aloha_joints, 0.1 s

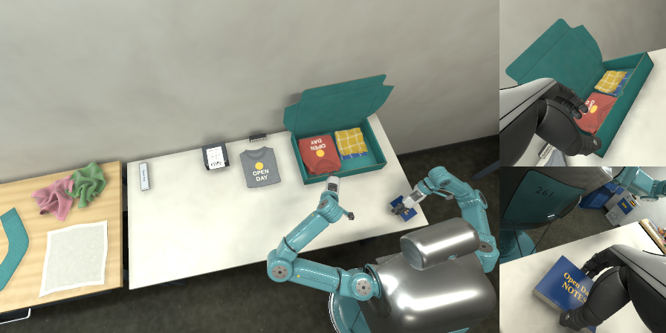R joints 79 37 -37 124 104 -98 -28, 421 -119 29, 0 -1 -100, -33 94 0, 69, tips 15 5 124, 21 88 125, 4 89 125. L joints 129 69 -65 125 90 -76 35, 530 229 203, 23 -11 -97, -87 42 -26, 44, tips 15 -18 125, 21 -77 125, 4 -76 126. Torso joints 76. Base. Camera 168 589 1344, 43 -4 -90, -20 -98 -5
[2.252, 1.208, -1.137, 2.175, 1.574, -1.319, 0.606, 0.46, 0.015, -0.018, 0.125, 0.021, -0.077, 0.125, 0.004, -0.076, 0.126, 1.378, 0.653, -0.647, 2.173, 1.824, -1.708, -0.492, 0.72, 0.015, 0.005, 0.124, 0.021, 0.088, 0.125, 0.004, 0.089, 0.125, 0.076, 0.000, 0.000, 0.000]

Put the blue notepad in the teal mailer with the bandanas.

[2.252, 1.208, -1.137, 2.175, 1.574, -1.319, 0.606, 0.46, 0.015, -0.017, 0.124, 0.021, -0.077, 0.126, 0.004, -0.076, 0.126, 1.419, 0.641, -0.637, 2.161, 1.856, -1.725, -0.466, 0.56, 0.016, 0.028, 0.123, 0.020, 0.073, 0.125, 0.004, 0.082, 0.124, 0.076, 0.000, 0.000, 0.000]
